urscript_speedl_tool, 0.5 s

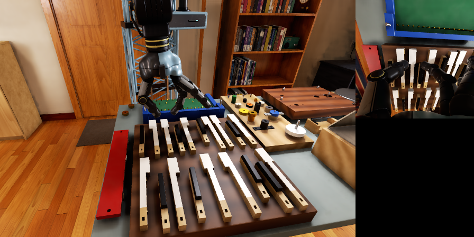R -35 270 511, 8 100 2, 98 -8 18, 30, tips 0 -28 176, 30 125 156, 0 25 178, -30 125 156. Camera 337, 1 51 86, 100 -1 0

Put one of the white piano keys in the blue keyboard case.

speedl(in_tool([0.003, -0.080, 0.018, 0.00, 0.00, 0.00]), a=5)
rq_move(205)
set_thumb([0.000, 0.000, 0.000])
set_index([0.000, 0.000, 0.000])
set_middle([0.000, 0.000, 0.000])
set_ring([0.000, 0.000, 0.000])
